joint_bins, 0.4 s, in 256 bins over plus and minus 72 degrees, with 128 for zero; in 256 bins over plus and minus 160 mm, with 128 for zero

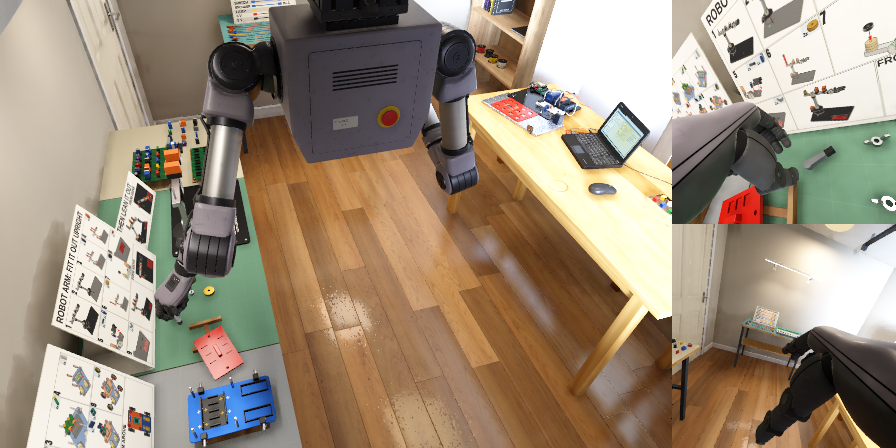R joints -8 14 136 10 -64 29, 473 -277 1246, 43 27 -86, 90 -22 38, 96, tips 15 -12 123, 26 105 124, 5 106 125, -16 106 122, -40 102 103. L joints -46 19 95 -15 -73 139, 25 485 894, 1 0 -100, 50 -86 0, 30, tips 15 -25 124, 22 -69 125, 5 -69 125, -11 -40 66, -27 -38 60. Torso joints 795. Base. Camera -835 262 1947, 70 -19 -69, -27 -96 0

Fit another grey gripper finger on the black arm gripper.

128 128 128 128 128 128 255 128 128 128 128 128 128 128 128 128 128 128 128 128 128 128 129 128 126 128 129 128 78 128 128 128 128 128 128 128 128 128 128 128 128 128 128 128 128 128 128 128
